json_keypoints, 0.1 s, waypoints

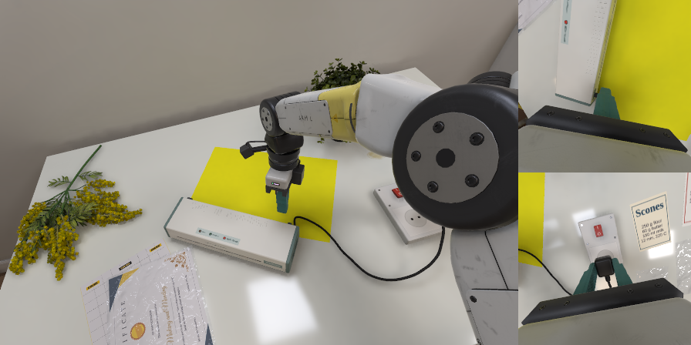R 608 -110 115, 0 0 -100, -1 -100 0, 35. L 700 208 82, -16 10 -98, 82 -54 -19, 0. Camera 343 293 678, 63 -7 -77, -24 -96 -10
{"right": {"points": [608.1, -109.8, 234.5, 608.2, -82.1, 114.6, 607.7, -137.0, 114.4]}, "left": {"points": [719.4, 195.6, 199.9, 708.3, 202.2, 80.1, 691.9, 212.9, 83.9]}}

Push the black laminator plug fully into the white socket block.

{"right": {"points": [601.7, -109.5, 201.3, 601.8, -99.1, 81.3, 601.8, -119.5, 81.3]}, "left": {"points": [719.4, 195.5, 199.9, 708.4, 202.1, 80.1, 692.0, 212.8, 83.9]}}
